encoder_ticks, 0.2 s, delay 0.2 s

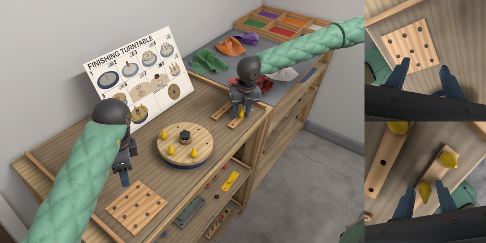R joints 97 43 -106 115 89 -78 101, 692 -137 38, 0 0 -100, -50 -86 0, 38. L joints 78 71 -73 120 -91 97 -63, 643 402 134, 0 1 -100, 93 -36 0, 55. Torso joints 628. Camera 162 564 761, 59 -45 -67, -61 -80 0
3148,2539,846,3353,3065,1162,3199,38,2935,2859,1223,3415,1014,3155,1334,55,628

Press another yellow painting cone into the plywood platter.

3148,2541,847,3354,3063,1165,3199,1,2935,2859,1223,3414,1014,3155,1334,55,628
